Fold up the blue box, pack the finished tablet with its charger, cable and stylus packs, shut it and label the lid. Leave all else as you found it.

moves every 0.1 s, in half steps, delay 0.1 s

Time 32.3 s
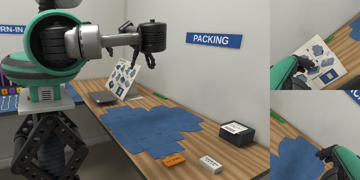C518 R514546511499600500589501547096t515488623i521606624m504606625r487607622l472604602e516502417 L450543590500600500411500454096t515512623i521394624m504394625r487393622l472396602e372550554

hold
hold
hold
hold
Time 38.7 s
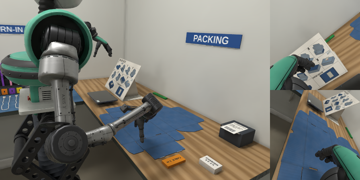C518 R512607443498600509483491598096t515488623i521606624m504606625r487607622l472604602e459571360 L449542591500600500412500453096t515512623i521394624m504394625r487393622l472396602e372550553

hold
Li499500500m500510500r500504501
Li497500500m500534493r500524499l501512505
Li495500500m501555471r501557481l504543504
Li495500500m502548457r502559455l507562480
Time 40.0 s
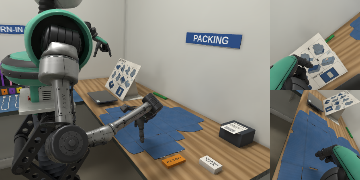C518 R512607443498600508483491598096t515488623i521606624m504606625r487607622l472604602e459571360 L449542591500600500412500453072t515512623i515395624m506456575r490460566l479462562e372550553

Ri495500500m501442464r502439474l505451500
Rm502457455r502446453l507438474 Ll500499499
Ri498500500m502481466r504471452l505458454
Rm501496486r502493473l503486462
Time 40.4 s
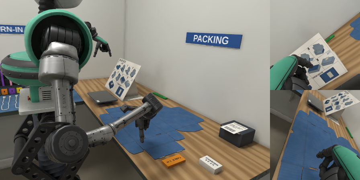C518 R512607443498600508483491598073t515488623i516605624m505548592r489546596l475553601e459571360 L449542591500600500412500453072t515512623i515395624m506456574r490460566l479462561e372550553

Rm500498493r500499492l501500481
Rm500500495r500500495l501500493
hold
Rm500500499
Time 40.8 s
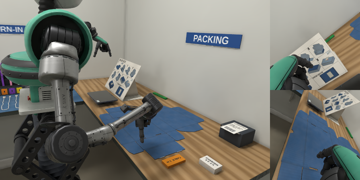C518 R512607443498600508483491598072t515488623i515606624m506543575r490540569l479539561e459571360 L449542591500600500412500453072t515512623i515395624m506456574r490460566l479461560e372550553

hold
R500502497t500501500i500499500 L504516484500508500500t500497501i500503501
R501504496t500510503i500490503m500500499r500501498l500501499 L510548459500524497500
R501508493t500502501i500499501m501500500r500501500l500501500 L515572439500534497500t500496501i500505501
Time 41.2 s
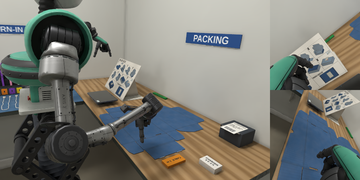C518 R512608443498600508483491598071t515488623i515605624m506543574r490540567l479539560e459571360 L450544590500600500411500455071t515512623i515395624m506456574r490460566l479461560e371550553

R501508493t500504501i500496501m501500500 L515578433500538497500i500506502
R501508493t500511502i500488502m500500499r500500499l500500499 L515578433500538497500t500488503i500516503m500500498r500499498l500500498
R503508492t500501500i499500500m499500500r500499500l500499500 L514578435497540497500t500495500i500504500m500501500r500499500l500500499
R503508492t500501499i500503498 L514578435497540497500i500500499
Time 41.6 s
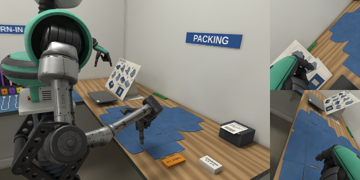C518 R512609441498600508483491598059t515495625i515594627m507543574r490541566l479540559e458570359 L453559577502600500402502479060t515506625i515404627m506456574r490460566l479461560e369560542

R501508493t500498499m500500501r500500501 L514578435500538497500i500497498m500500501r500500501l500500501
R501508493t500505499i500496499 L515578433500538497500t500498499i500502499
R500506492t500502499 L514578435500538497500t500496500i500504500
R500506492t500506499i500495500 L514576435499538496500t500495500i500506496
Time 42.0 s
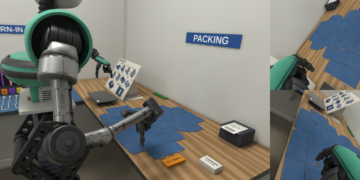C518 R512611440498600508483491598056t515498625i515595625m506543574r490540566l479539559e457570359 L456576563504600499400504508055t515502624i515407625m506457574r490460566l478461560e365566533

R501506493i500496497 L514576435499538496500t500495498i500505495
R501508493t500505496i500496495 L515574433499540496500t500495496i500505493
R501510493t500505493i500495492 L515576433499540499500t500495493i500503494
R503510492t500504493i500496492 L517576435499538499500t499496493i500504492
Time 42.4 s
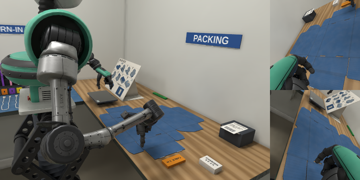C518 R512613438498600508483491598046t515505623i515588623m506543574r490540566l479539559e457570358 L459592549505600497407506535044t516495623i515414620m506456574r490460566l478461560e363568528

R503508492t500504493i500496492 L517574435500538497500t499496492i500504493
R501508493t500506491i500496493 L515574433499538496500t500495491i501504492e516514487
R501508493t500506492i500495493 L515574433499538496500t501495492i501504495
R501506493t500505493 L513558448500530497500t501495494
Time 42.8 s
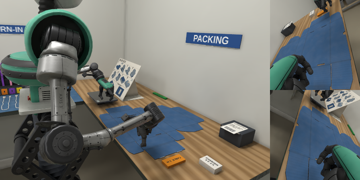C518 R513615437498600508483491598036t516511613i515581612m506543574r490540566l479539559e456570358 L462608536506600495420507560035t515489612i516420610m506456574r490460566l478461560e365570526

Rt500505499i501495499m500500499r500500499 L506528475t500494500i500505499m500500499r500500499l501500499
Rt500501498i500499499m500500499 Lt500498499i500501500m500500499r500501500l501500500
R499500501t501505499i501496498r500500499l500501499 L500500500499500499500t500500499i500499500m500500501r500501500
Rt500499499i500501499m500500501r499500500l500501500 Lm500500501r500500501
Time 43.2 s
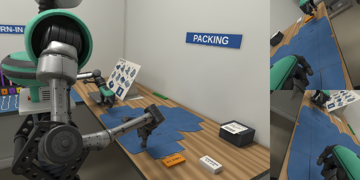C518 R513615436498600508483491598028t516517608i516576608m506544574r490540566l479539559e456569357 L464615529506600495429508570026t516482608i516425607m506456574r490460566l479461559e367571525

Rm500500501
Rr500500501l500500501
R500506500t500499500 L499504501
R500538503 L499536504
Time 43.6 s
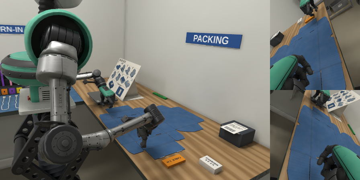C518 R513616436498600508483491598029t516517607i516577607m506543574r490540566l478540559e456569357 L464615529507600494429509570029t516484607i516423607m506456575r490460567l479461560e368571525

R497570506 L496568507
R497570506 L497570506
R497548503 L499548501
R497522506e492508511 L503524494
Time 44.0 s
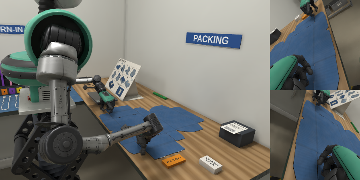C518 R512627437497600508483491598029t516516607i516577607m506543574r490540566l478539560e455571360 L463626530506600494429509570029t516484607i516423607m506456575r490460567l479461560e368572524

R494508511 L504508490
R490508516 L508506486
R490504518 L510502484
R493482516 L507482484t501500500
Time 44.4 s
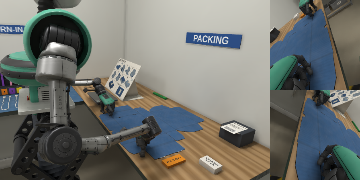C518 R512629438499600508483492598029t515516607i516577607m506543574r490540566l478539560e454572362 L464629528507600495429508570029t515484607i516423607m506456575r490460567l479461560e369573523

R493456513 L507456484
R487436521t502503498 L511436477e500500500
R478430534 L518430465t502497498
R466434557 L529434445t502496498
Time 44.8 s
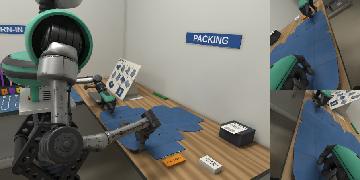C518 R511621440498600508483492598032t514513608i516577607m506543574r490540566l478539560e455572361 L465621526506600495429508570032t515487608i516423607m506456575r490460567l479461560e369572523

R458446577t502502499i500497500 L538446425t501497499i500503500
R448478592t502504500i500498500r500500499e496526544 L546476408t501495500i500502500m500500499r500500499
R445516598t502506499i501496499m500500498r500500498l501500498 L548512401t501493499i500504499m500500498r500500498l500500498
R449560588t502506499i501496499m500500497r500500497 L545554409t502494499i501504499m500500497r500500497
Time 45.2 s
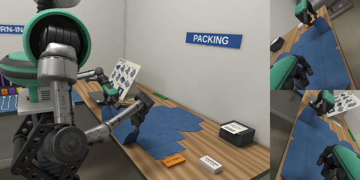C518 R504607453500600507483493598029t515516607i516575607m506543574r490540566l478539560e458574365 L472608514507600496429508570029t514485607i516425608m506456575r490460566l479461560e374574523

R464580571t502505499i501495499m500500497r500500497l501500497 L538586428t503498501i501506499m500500497r500500497l500500497e518522450
R473578547t501505499i501495499m500500497 L524582450t501496499m500500497e508514458
R479584521t500503500i500498500r500501498 L504584470t500497500i500502500r500499498l500499498e500506469
R486558506t500502500i500498500m500500499r500501499 L496556484t500497500i500502500r500499499l500499500
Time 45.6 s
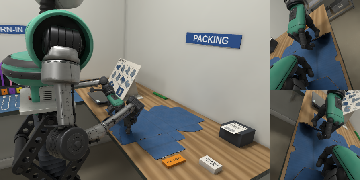C518 R496621468498600507483492598019t517523605i517570606m506544571r490540563l479539557e454578374 L480621499506600494429508570019t516477606i517430606m506456571r490460563l479461557e379579515

R496514501t500503500i500497500 L499514496t501497500i500503500
R504472504i500496500m500500499 L508468503t502497501i501504500l501500500
R516430510t502504501i500496499m500500498r500501498l500501498 L521430510t503496501i501504499m500500498r500499498l500500498
R540410511t501499502i499503502m500500505r500499503l500500502e535502515 L533412530t501501501i500498501m500500504r500501503l500501503
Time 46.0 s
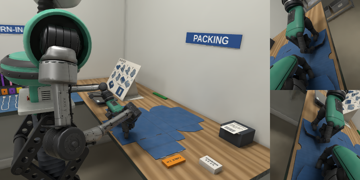C518 R494625469498600508483492598014t516526605i518566606m506544570r490541562l479539556e453579375 L479625497506600494429509570014t516474605i517433606m506456570r490459562l479460556e379579514

R559420508t500496502i499506502l500500502e550502527 L540422545t500505501i499494501m500500505l500502503
R582450505t500495501e561498532 L551448562r500501504l500501504
R600476504m500500501r500500502l500500502e568492534 L560474576
R607490502t500496500i500503500e568488537 L564490583t499503500i499497500
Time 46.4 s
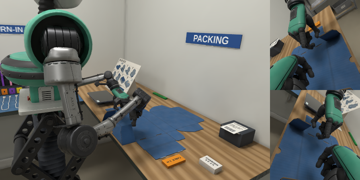C518 R506610471498600508483491598018t516524607i517570608m506544574r490540565l479540558e463579380 L488610505507600494429509570018t517477606i517430607m506456574r490460565l479462559e389579520

R609492501t500497500 L564494586t499503500i499497500
R606492501t499496500i499505499 L563492585t499504500i499496500
R603494501t500498500i500502500 L560492585
R603498498t500496501i500504500 L553498586t500503500i500497500
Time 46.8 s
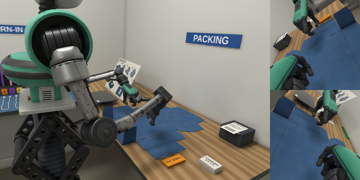C518 R528608471497600508483491598024t516520606i517574608m506543574r490540566l479540559e477575387 L501608523506600494429509570024t516480606i516426607m506456574r490460566l478461560e404575528

R605506494t500497500i500502500 L547508589
R603518487 L540520590
R600528478 L536530592t500501500
R597530473 L531534593
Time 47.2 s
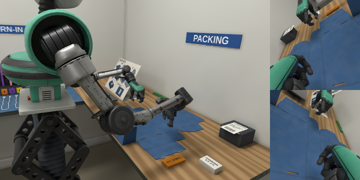C518 R550610470497600508483491598029t516517607i516577607m506543574r490540566l479540559e491568395 L511610541506600493429509570028t516483606i516423607m506456574r490460566l478461560e417568534

R588528474 L527534589
R554518483 L517522557
hold
R500500497
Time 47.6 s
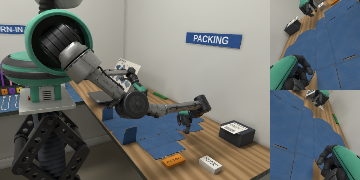C518 R567615465497600509483491598029t516517607i516577607m506543574r490540566l479540559e501558403 L517616558506600493429509570028t516483607i516423607m506456574r490460566l478461560e429558539

hold
L497500500
hold
R501502501
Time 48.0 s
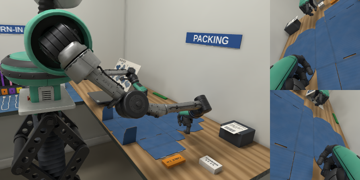C518 R567615465498600508483491598029t516517607i516577607m506543574r490540566l479540559e501559403 L517616558507600494429509570028t516483607i516423607m506456574r490460566l478461560e429559539

L500500503
hold
hold
hold
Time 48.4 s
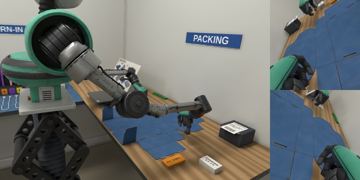C518 R567615465498600508483491598029t516517607i516577607m506543574r490540566l479540559e501558403 L517616559507600494429509570028t516483607i516423607m506456574r490460566l478461560e429559539

hold
R500538503 L497538500
R501574507500498500500 L496572501500498500500
R499576507 L496572501
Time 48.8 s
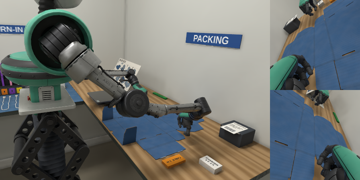C518 R567621465498600508483491598029t516517607i516577607m506543574r490540566l479540559e501558404 L516621558506600494429509570028t516483607i516423607m506456574r490460566l478461560e430558538

R500548506 L500546503
R496524507 L503522494
R492508511 L504510487
R490508516 L508508483
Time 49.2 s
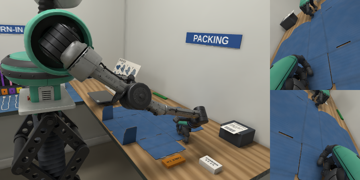C518 R567629467498600508482491598029t516516607i516577607m506543574r490540566l479540559e504554411 L517629559507600495428509569029t516483607i516423607m506456574r490460566l478461560e434556537

R492504517 L511504483
R493482516 L510484484t501500500
R490458516 L508460486
R485434524 L513436476
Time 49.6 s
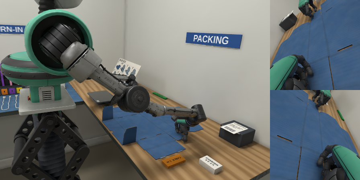C518 R566627469498600508482492598031t515515607i516577607m506543574r490540566l479540559e502556410 L518627556506600495428508569031t515485608i516423607m506456574r490460566l478461560e434557536

R476426535t501503499 L517426460
R466432554 L527432439t502496498
R458450571t502502500i500497500 L536446421t502498499i500503500
R451480586t502504500i500498500 L543478405t502496500i500502500
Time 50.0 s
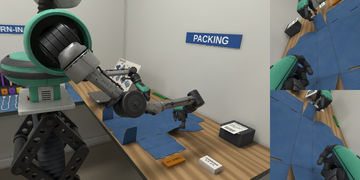C518 R562611476499600508482492598031t514514607i516577607m506543574r490540566l479540559e500560407 L522611549507600495428508569031t514486607i516423607m506456574r490460566l478461560e430560536

R445516592t502506499i500496499m500500498r500501498l500500499 L543514402t502495499i500504499m500500498r500499499l501499498
R447556588t502506499i501495499m500500497l500500498 L539556409t503494499i501505499m500500497r500499498
R458590571t502503500i501494499m500500497r500500497l500500497 L532588428t504497500i501506499m500500497r500500497l501500497
R476586550t501504499i501495499m500500497r500500497 L522600452t503499500i501505499m500500497r500500497l500500498
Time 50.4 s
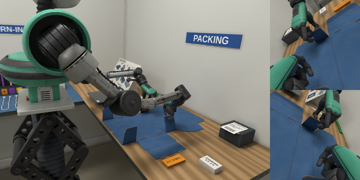C518 R551615493498600507482492598022t516521606i517571607m506544572r490541564l479540558e496562414 L530614531506600495428507570020t515477605i517429607m506456572r490459564l479460558e434562529

R482586521t500502500i500498500 L511586472t501499500i500502500
R487554504t500502500i500499500m500500499r499501499 L499556484t500498500i500502500m500500499
R493512499t501503501i500497500 L497512494t500497501i500503500
R492470497t502504501 L493470493i500504500
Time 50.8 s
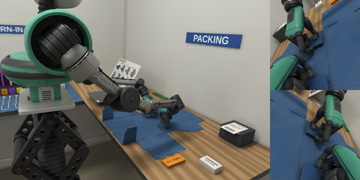C518 R549627498498600508482492598016t515525604i517569607m506543570r490541562l478540556e494561421 L532627526507600494428509569016t515475604i517432607m506456570r490459562l479460556e438562524

R489428494t503504501i501495499 L490428493t502496501i500505499e461516526
R480402483t501505500m500500499l501500499e496522436 L476402490t502495499i501503499m500500499l500500499e446516540
R465410465t500495501i499506501m500500505r500500502l500500502e497522426 L453406487t500504501i499494501m500500505r500500502l500500502
R447436442t499491501i498510502m500500505l500500502 L426430486t500509502i499490502m500501504l500500502
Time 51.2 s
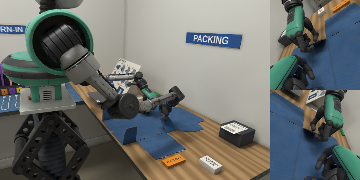C518 R546613496498600508482492598009t517530605i518564606m506543569r490541562l479540556e493565414 L529613525507600495428509569008t517470605i518436606m506456569r490459562l479460556e431565528

R440458424t500495501i499505502 L409454495t500505501i499495501m500500504
R446476413t499494500i499505500r500500502l501500502 L402474507t499506500i499495500r500500502l500500502
R460484407t498494501i499505500 L403484524t498506500i499494500
R490494400t499494500 L411494550r500500502
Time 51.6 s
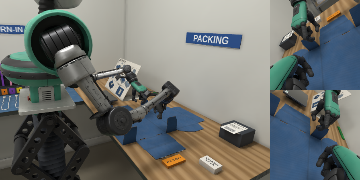C518 R535605480499600509483491598023t516521606i516573608m506543574r490541565l479539559e487571395 L511604524508600495428509569022t516479606i517427607m506457574r491460565l478461559e414570533

R517502395t500497500r500499501 L423504572t500503500
R531506395 L431510584
R534508398 L435514585
R536516401 L437520584
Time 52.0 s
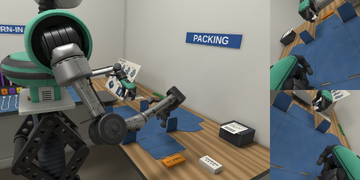C518 R538605459498600509482491598029t516517607i516577608m506543574r490540566l479539560e483571380 L495605539507600494428509569028t516483607i516423607m506456574r491460566l478460560e399570538

R539526407 L440528584
R539546418 L448546578
R537556432 L461558568
R522540460 L478544543
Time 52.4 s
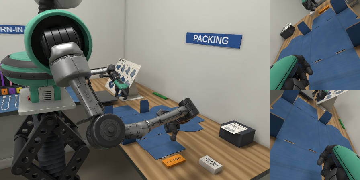C518 R546613440498600509482491598029t516517607i516577608m506543574r490540566l479539560e483568372 L484613556507600494428509569028t516483607i516423607m506456574r491460566l478460560e392567542

R510514484
hold
hold
hold
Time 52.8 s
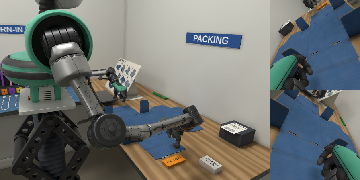C518 R548616437498600509482491598029t516517607i516577608m506543574r490540566l479539560e483567372 L482617559507600494428509569028t516483607i516423607m506456574r491460566l478460560e392567542

L500500500
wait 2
L501498499
R500498500
hold
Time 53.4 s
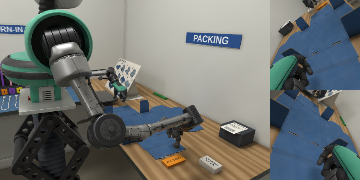C518 R548616437498600508482491598029t516517607i516577608m506543574r490540566l479539560e483567372 L482617559507600494428509569028t516483607i516423607m506456574r491460566l478460560e392567542

hold
R528520514 L526520517
R555540524 L548538534
R555548527 L551546534
R538544518 L535544524
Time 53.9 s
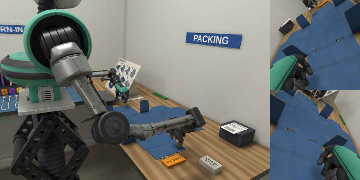C518 R553620439498600509482491598029t516517607i516577608m506543574r490540566l479539560e488567377 L486620562507600494428509569028t516483607i516423607m506456574r491460566l478460560e399566543

R517538508 L517538511
R501532501 L503530503
R494518503 L499518493
R493506510 L503506489
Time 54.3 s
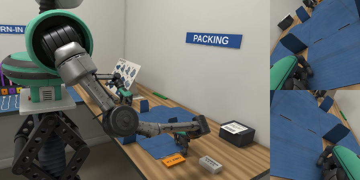C518 R558628442497600508482491598029t516517607i516577608m506543574r490540566l479539560e492566385 L492629566506600493428509569028t516483607i516423607m506456574r491460566l478460560e407566542

R493506516 L506506486t501501500
R494502514 L508502486
R494488511 L506488486
R492472511 L504472484
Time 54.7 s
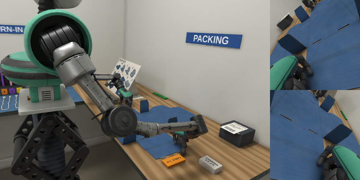C518 R557628443498600508482492598030t516515607i516577608m506543574r490540566l479539560e491566385 L492629564506600495428508569030t515484607i516423607m506456574r491460566l478460560e407566542

R490456516t501503499 L506458483t502498499
R487452521 L508454477t502497499
R482454530t502505498 L514456469t503496498
R479464538t503506497 L522464460t503495498
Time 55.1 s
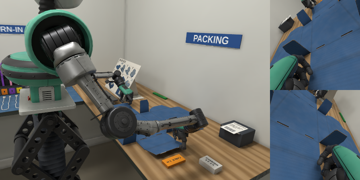C518 R557621445498600508482492598032t514513608i516577608m506543574r490540566l479539560e491566383 L493621562506600495428508569032t514487608i516423607m506456574r491460566l478460560e404566542

R473486550 L528486449t504494497
R468510555t503507497 L532510442t504493497
R472536548t503507497 L528534449t504492497
R479560538t504508497 L522558457t504491497
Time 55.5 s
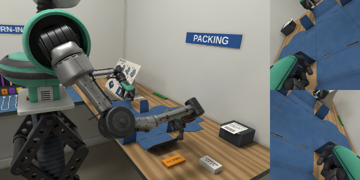C518 R554613450500600507482493598032t514514607i516577608m506543574r490540566l479539560e491566383 L496614557507600497428507569033t515488608i516423607m506456574r491460566l478460560e405566542

R514510503500500503500 L511510508499500501500i500499500
hold
Rt504497502 Lt504500500
Rt499495502 L501502496t499504502
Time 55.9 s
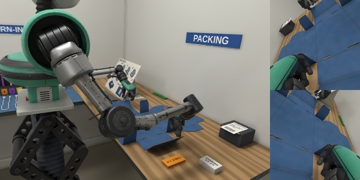C518 R554613452500600505482495598023t518522604i516577608m506543574r490540566l479539560e491566383 L497613557505600498429505570024t518479605i516422607m506456574r491460566l478460560e406566543

Rt498495502 Lt498505502
R486490480 L472490500499498496500i500501500
R483496452504500501500 L443492512494496497500
R479510434504498501500 L428504516494496497500
